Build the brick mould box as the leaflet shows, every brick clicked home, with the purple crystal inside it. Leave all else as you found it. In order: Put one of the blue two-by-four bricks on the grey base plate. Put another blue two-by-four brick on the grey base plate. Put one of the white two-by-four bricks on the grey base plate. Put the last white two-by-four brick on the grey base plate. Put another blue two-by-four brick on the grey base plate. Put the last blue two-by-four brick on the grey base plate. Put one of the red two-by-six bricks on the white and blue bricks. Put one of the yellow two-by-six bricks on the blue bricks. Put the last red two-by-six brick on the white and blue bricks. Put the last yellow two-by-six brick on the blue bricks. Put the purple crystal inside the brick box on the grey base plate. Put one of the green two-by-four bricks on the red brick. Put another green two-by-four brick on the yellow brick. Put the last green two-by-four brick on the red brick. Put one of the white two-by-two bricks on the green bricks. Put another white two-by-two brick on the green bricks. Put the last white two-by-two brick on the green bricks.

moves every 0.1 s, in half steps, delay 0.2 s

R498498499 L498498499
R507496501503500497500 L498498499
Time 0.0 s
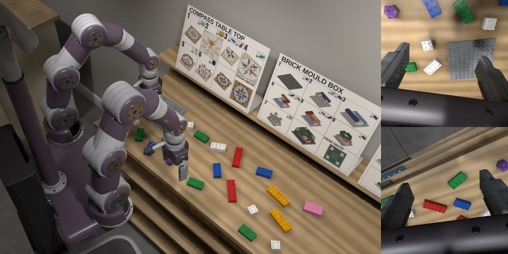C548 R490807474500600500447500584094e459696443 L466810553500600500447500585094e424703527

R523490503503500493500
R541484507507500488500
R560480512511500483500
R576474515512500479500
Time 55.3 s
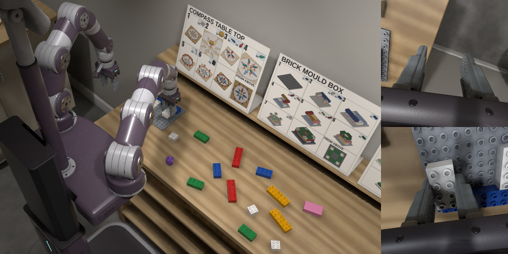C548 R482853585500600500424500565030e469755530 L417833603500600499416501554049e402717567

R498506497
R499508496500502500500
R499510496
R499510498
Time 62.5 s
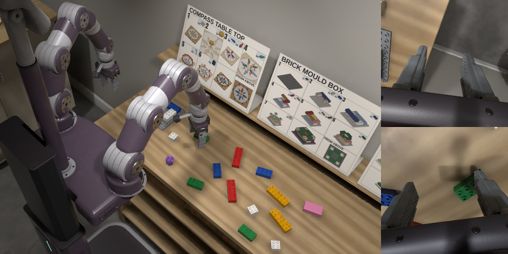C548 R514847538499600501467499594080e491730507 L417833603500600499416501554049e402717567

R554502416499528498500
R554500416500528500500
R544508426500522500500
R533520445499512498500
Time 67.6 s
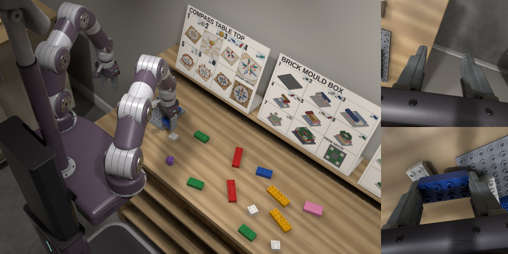C548 R480849565501600500439501580062e469737523 L417833603500600499416500554049e402717567

R432496572503478500500
R442502562503486500500
R454510548501492502500
R473520528
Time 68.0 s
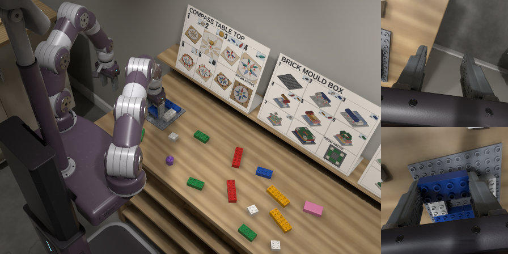C548 R465848581501600500427501568062e459745529 L417833603500600499416500554049e402717567

R491526512
R500518500
R500506497
hold
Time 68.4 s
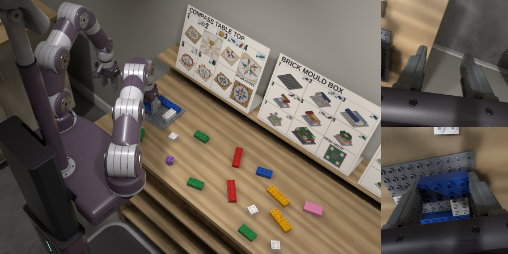C548 R459852589500600500424500565062e455754532 L417833603500600499416501554049e402717567

hold
hold
hold
R502500499
R502502499
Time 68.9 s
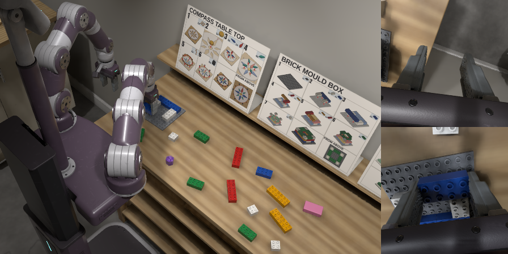C548 R459853589500600500424500565062e455755532 L417833603500600499416501554049e402717567

R502504499
R500506497
R500508497
R500510497
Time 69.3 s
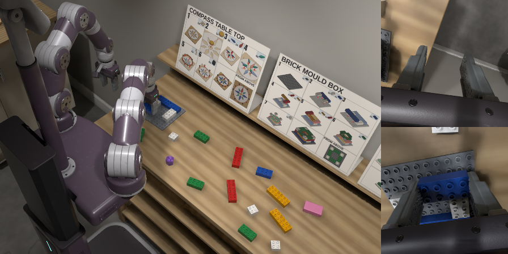C548 R459854589500600500424500565062e456756532 L417833603500600499416501554049e402717567

R500510497
R500510497
R500510497
R500508497
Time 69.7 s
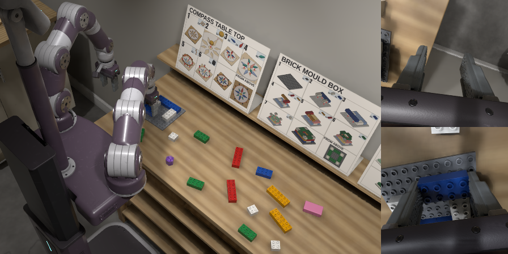C548 R459856589500600500424500565062e456758532 L417833603500600499416501554049e402717567

R499504498
hold
R500498497
hold
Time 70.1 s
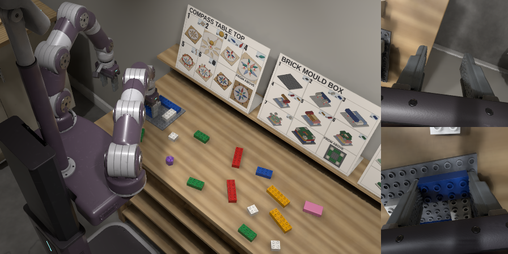C548 R459858589500600500424500565062e456760533 L417833603500600499416501554049e402717567

R500498497
hold
R500500497500502500500
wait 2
R498500497
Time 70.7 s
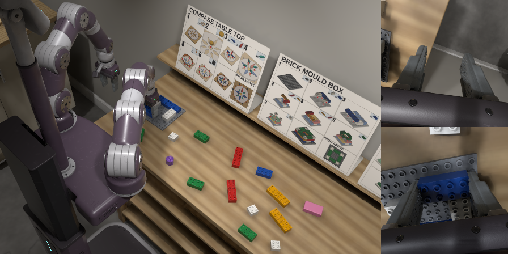C548 R459858589500600500425500566062e456760533 L417833603500600499416501554049e402717567

R499502498
R500502497
R500502497
R499502496
hold
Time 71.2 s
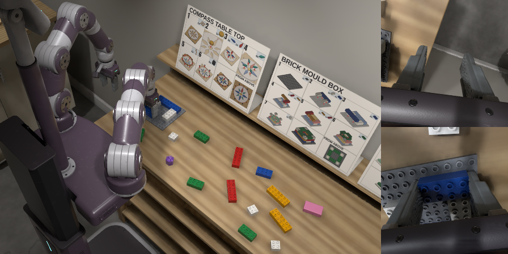C548 R459859589500600500425500566062e456761533 L417833603500600499416501554049e402717567

hold
R499506496
R499510496
R499516496
R499518496
R499520496
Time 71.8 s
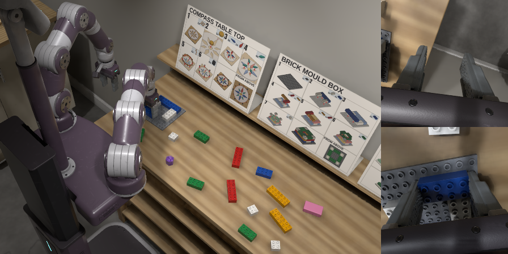C548 R459859589500600500425500566062e456761533 L417833603500600499416501554049e402717567

R499520496
R499518496
R499520496
hold
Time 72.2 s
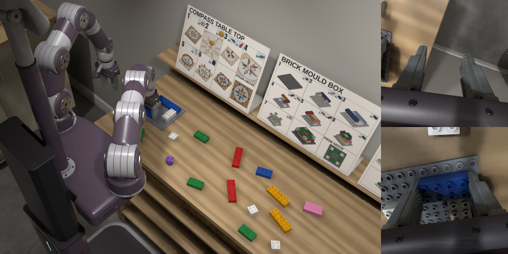C548 R459860589500600500425500566062e456762533 L417833603500600499416501554049e402718567

hold
R499502498
hold
R499504496
hold
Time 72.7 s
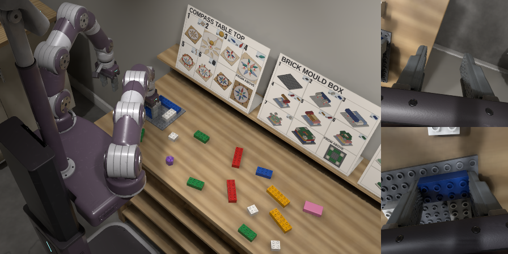C548 R459860590500600500425500566062e456762533 L417833603500600499416501554049e402718567

hold
hold
R500498497
hold
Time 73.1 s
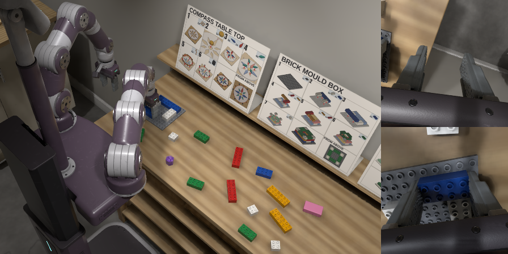C548 R459860590500600500425500566062e456762533 L417833603500600499416501554049e402717567

hold
hold
R500498497500500500514
R500498497500500500511
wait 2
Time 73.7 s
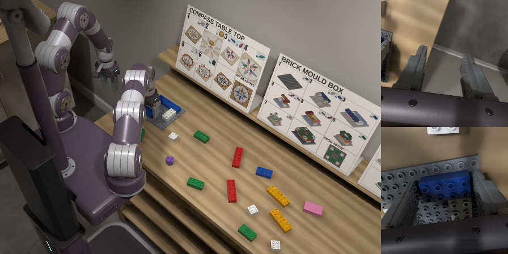C548 R459860590500600500425500566076e456762533 L417833603500600499416501554049e402717567

hold
R499486496
R500470493
R504450492
R512436489
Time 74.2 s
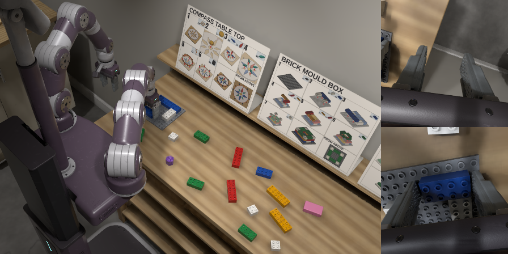C548 R459859590500600500425500566073e456761533 L417833603500600499416501554049e402717567

R535444476
R561466461
R578484451498508501500
R583494444498518501500
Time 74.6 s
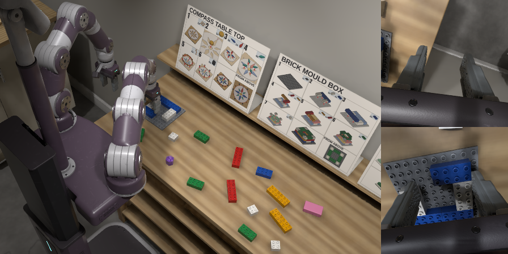C548 R463848587500600500425500566073e458750530 L417833603500600499416501554049e402717567

R581498441499526498500
R579498439499528498500
R579498439500528500500
R584500441500528500500
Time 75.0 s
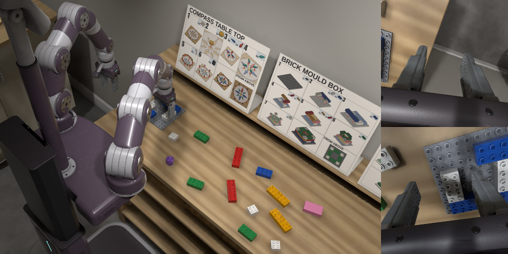C548 R480846577500600500433500574073e468742526 L417833603500600499416501554049e402717567

R582500443499530498500
R579500442499530498500
R579500442499528498500
R582496445499528498500
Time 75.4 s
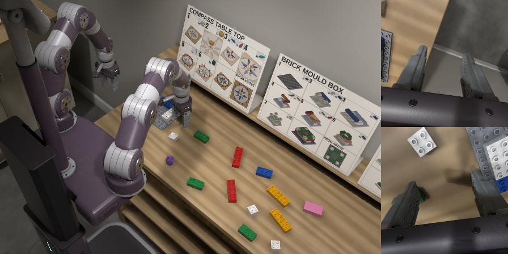C548 R497846565500600500450499587073e479738520 L417833603500600499416501554049e402717567

R583496444499528498500
R583496444500528500500
R582498442500528500500
R579498439499528498500
